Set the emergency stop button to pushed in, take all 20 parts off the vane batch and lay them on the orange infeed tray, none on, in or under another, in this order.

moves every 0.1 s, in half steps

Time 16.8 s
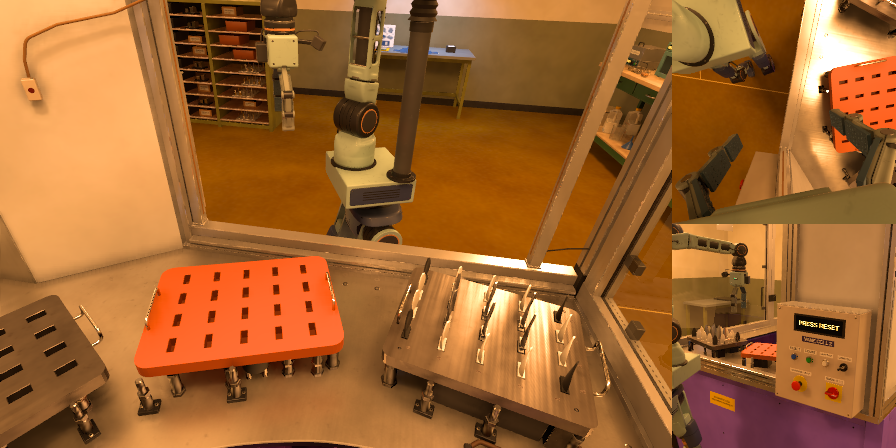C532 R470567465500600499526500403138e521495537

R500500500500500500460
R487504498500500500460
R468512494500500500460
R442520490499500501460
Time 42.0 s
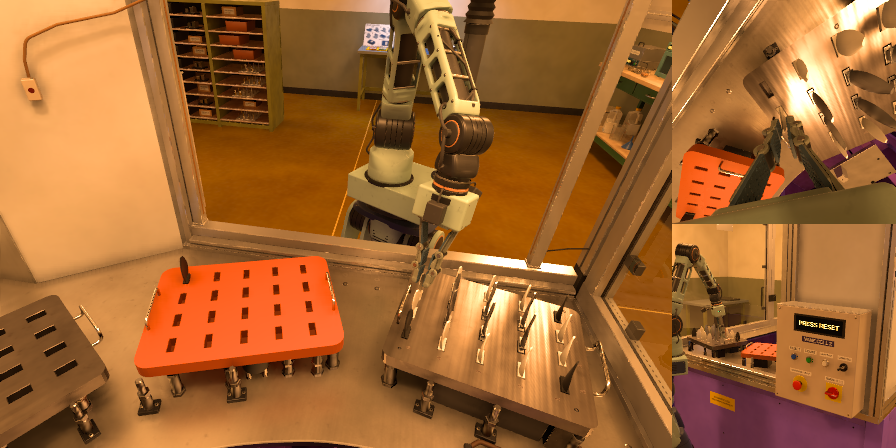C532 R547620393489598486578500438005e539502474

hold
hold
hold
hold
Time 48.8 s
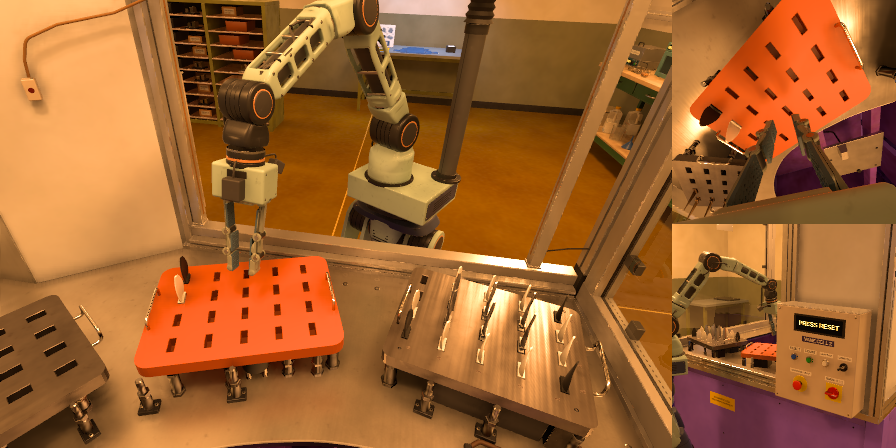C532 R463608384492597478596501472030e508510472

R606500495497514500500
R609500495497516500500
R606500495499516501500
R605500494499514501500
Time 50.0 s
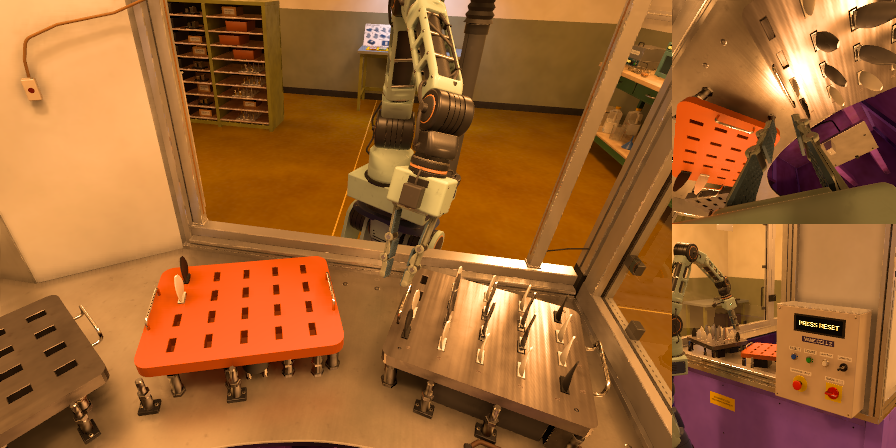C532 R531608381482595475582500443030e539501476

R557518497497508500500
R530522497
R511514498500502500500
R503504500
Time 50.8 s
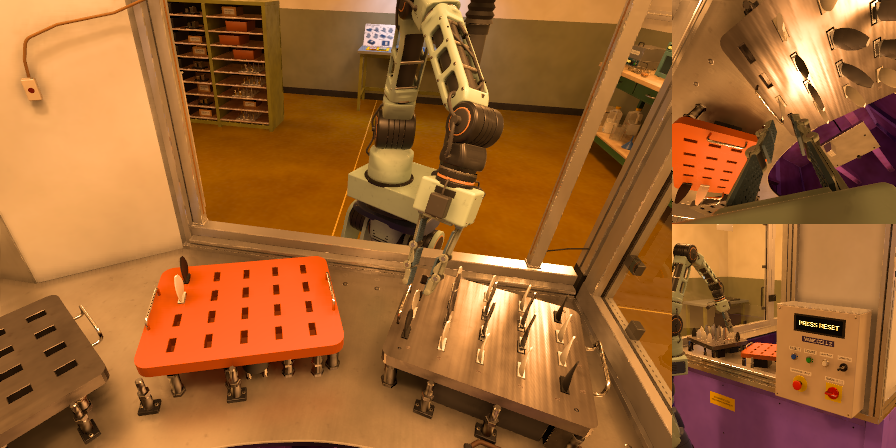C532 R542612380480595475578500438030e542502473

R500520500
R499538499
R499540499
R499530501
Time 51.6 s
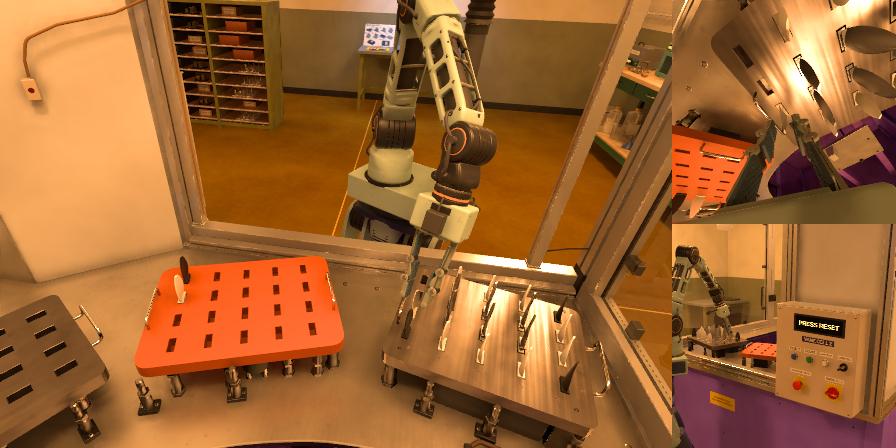C532 R542620381480595475578500438030e542504469

hold
hold
hold
hold
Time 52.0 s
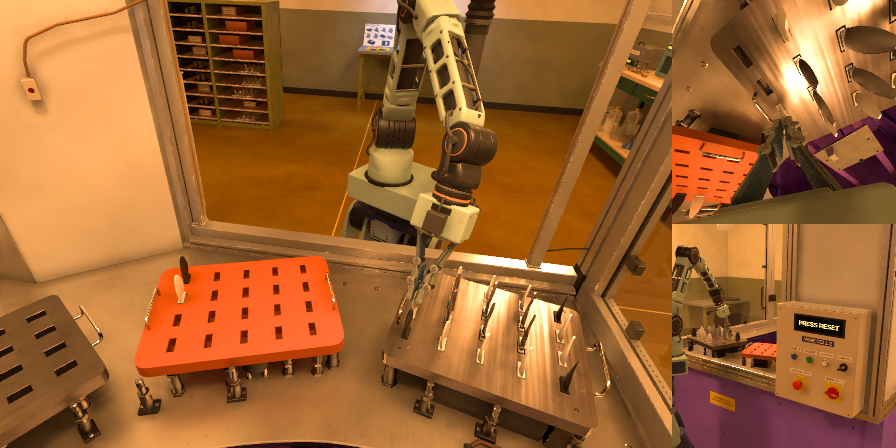C532 R542620380480595475578500438005e543504469

hold
hold
hold
R500478500
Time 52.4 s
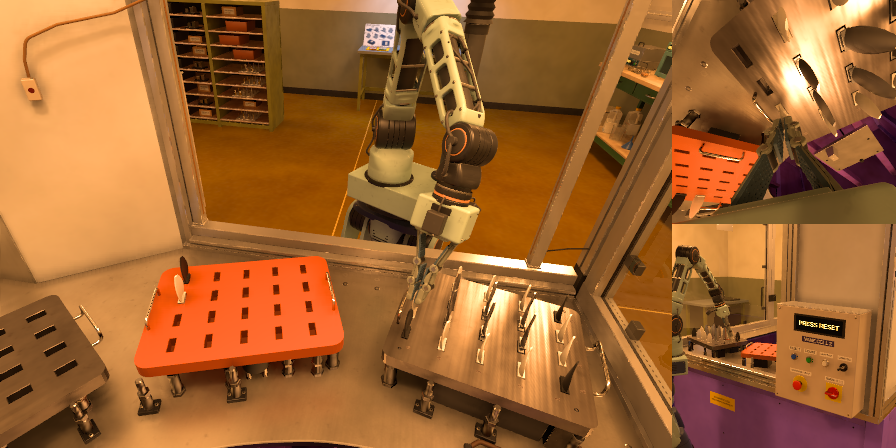C532 R542620381480595475578500438005e543504469

R499452501
R496424501
R486410499500498500500
R453426496501492499500
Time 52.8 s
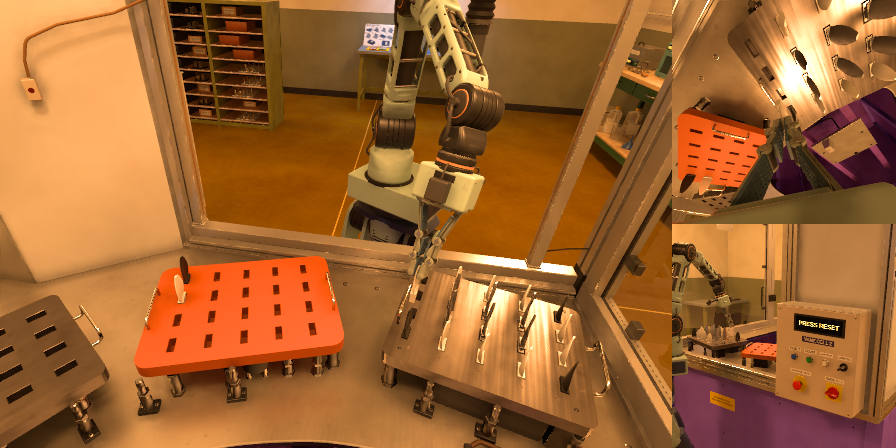C532 R540603380481595475580500439005e542501477

R421456493501488499500
R400480491500486500500
R391494491499486501500
R393500492500484500500
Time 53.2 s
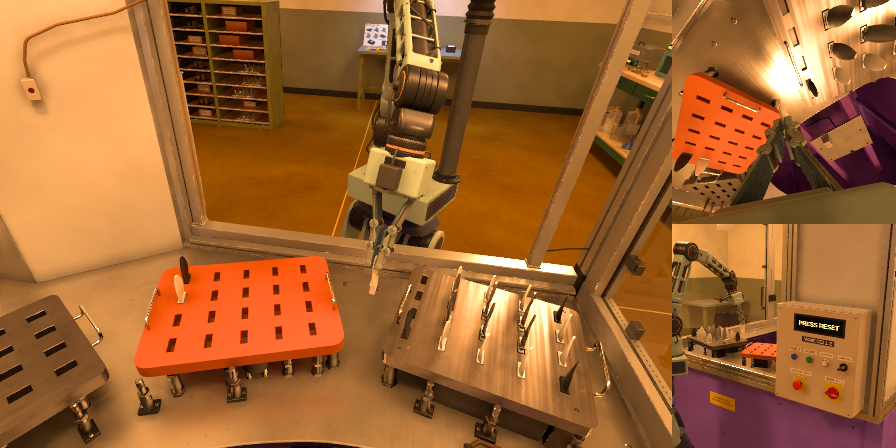C532 R518599379484595473585500448005e536500479

R393502492500484500500
R391502491499484501500
R393502492499484501500
R393500492501484501500
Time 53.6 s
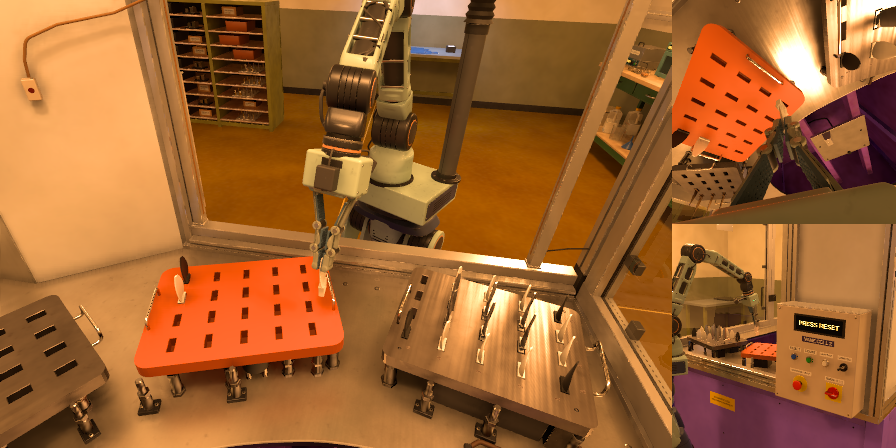C532 R494600377488595471591500459005e527502477

R393502492501484501500
R394502491499484501500
R394500491499484501500
R393500492499486501500
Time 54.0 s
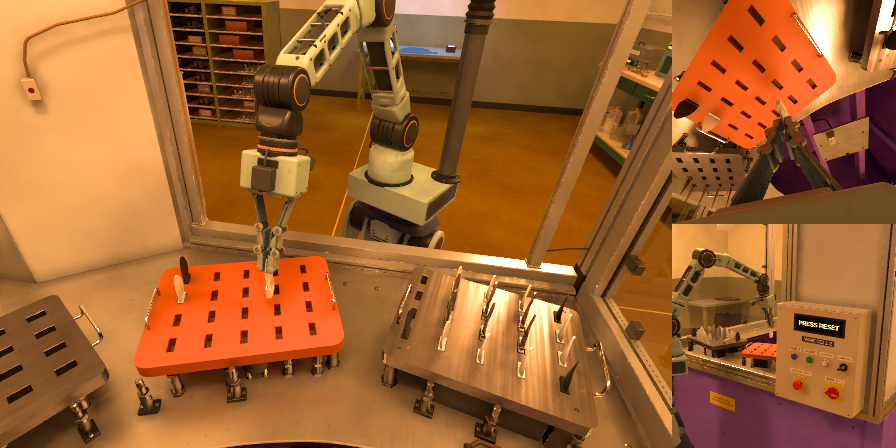C532 R470600375491595470596500471005e515507472

R393502492499486501500
R394502491500484500500
R394502491500484500500e426550481
R394510491499486501500
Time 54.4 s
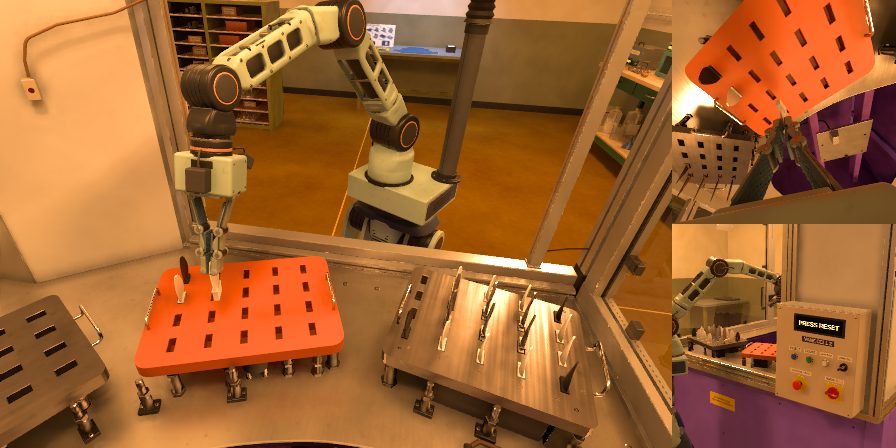C532 R446600373495595470598500482005e500517467

R398520492499486501500
R415538493499488501500
R437554493499490501500
R463548495
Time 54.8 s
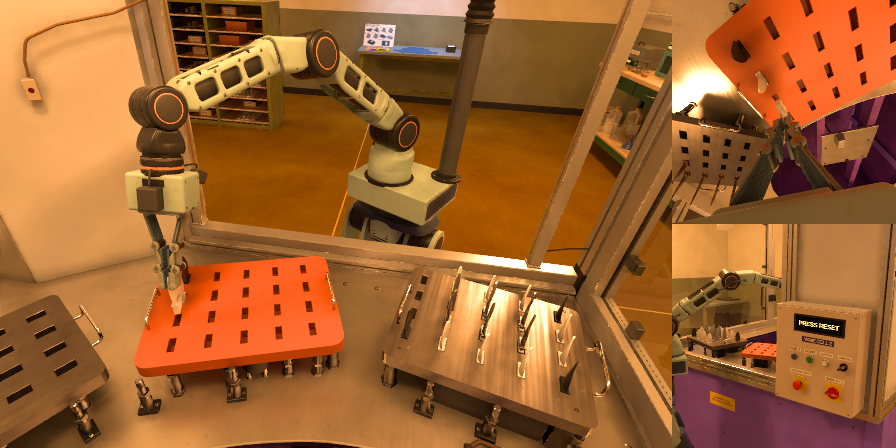C532 R429610372498595469600499491005e486531462

R487534498
R500516500
hold
hold
hold
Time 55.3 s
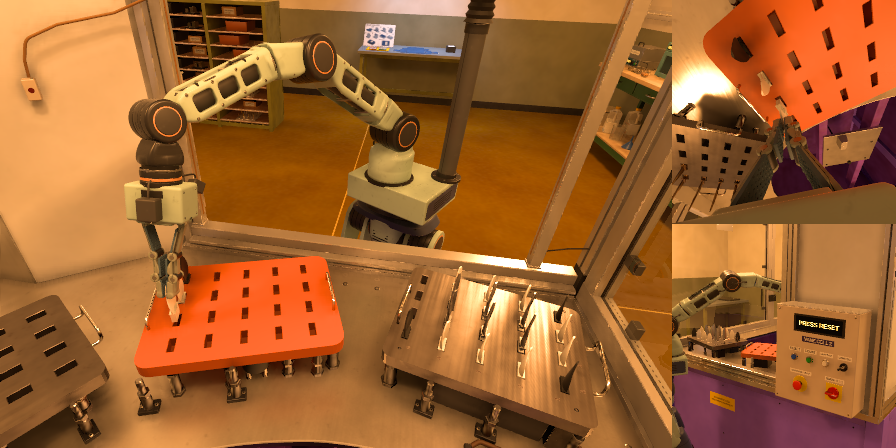C532 R429613371497595469600500491005e485533462

hold
R500502500
R500506500500502500500
R500510500
R501510501
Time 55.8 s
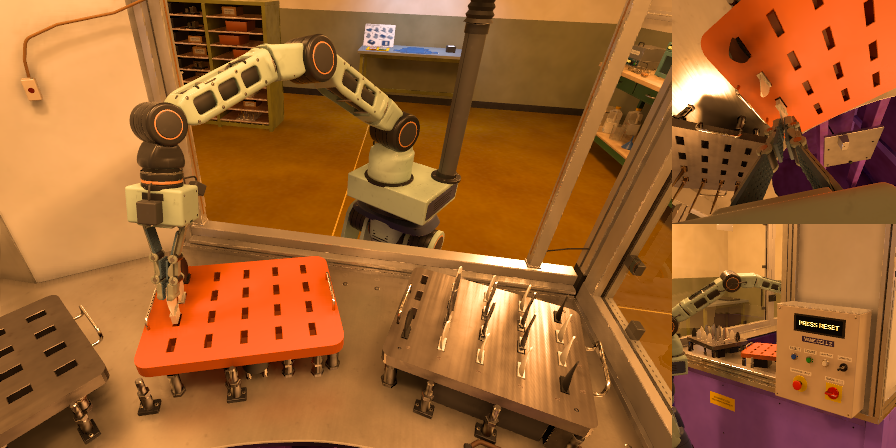C532 R429615371497595469599500490005e485533461

R501510501
R500510500
R500512500
R500512500
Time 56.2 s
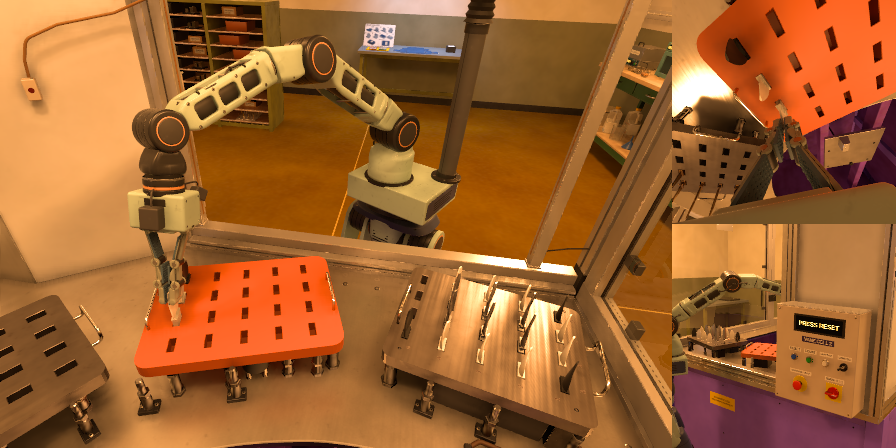C532 R429617371497595469599500490005e485534461

R500510500
R500510500
R500510500
R500510500
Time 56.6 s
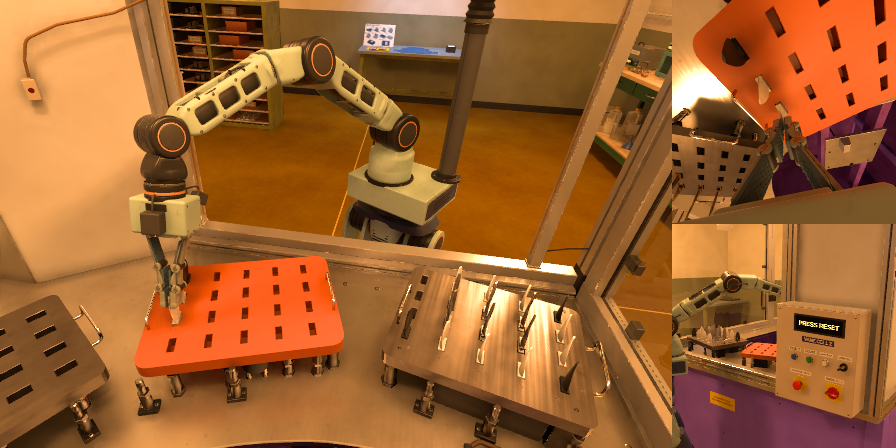C532 R429619371497595469599500490005e484534461

R500508500500500500524
hold
hold
hold
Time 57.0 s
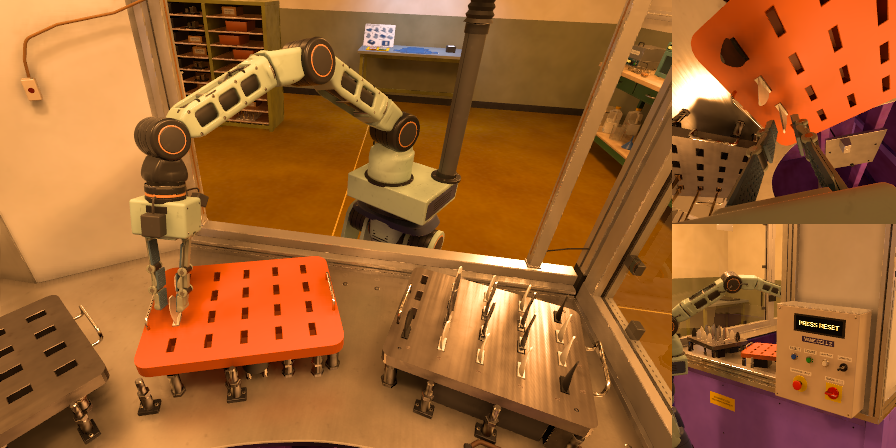C532 R429620371497595469599500490028e484535461

hold
hold
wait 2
R500480500
R506458500
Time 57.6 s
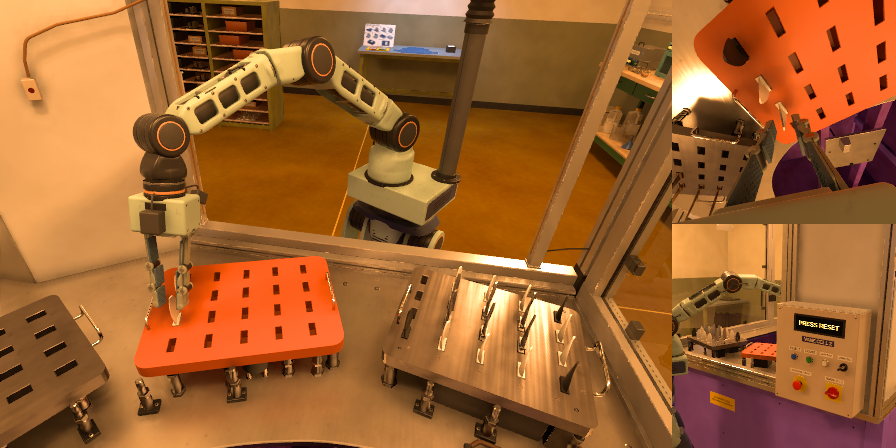C532 R429619371497595469599500490030e484534461

R530444500499504501500
R555444498499508501500
R581462497499512501500
R595486497497514500500
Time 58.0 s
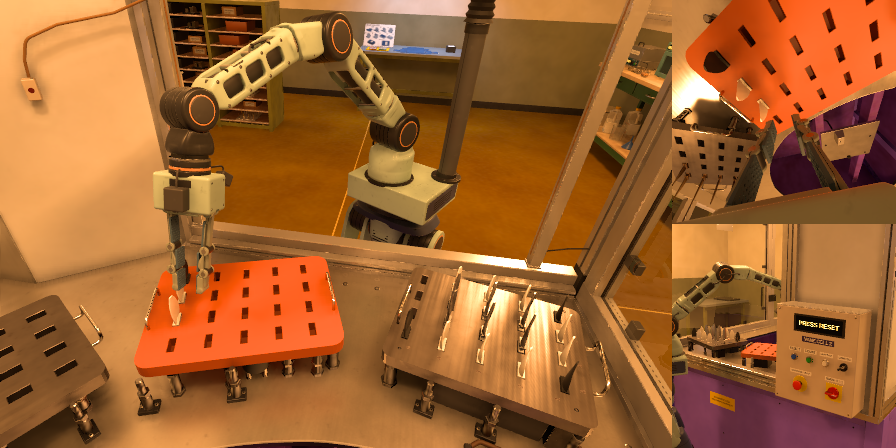C532 R443608371494594467599501483030e493523464

R602498496496516501500
R601498498496516501500
R603500498497514500500
R601500498499514501500
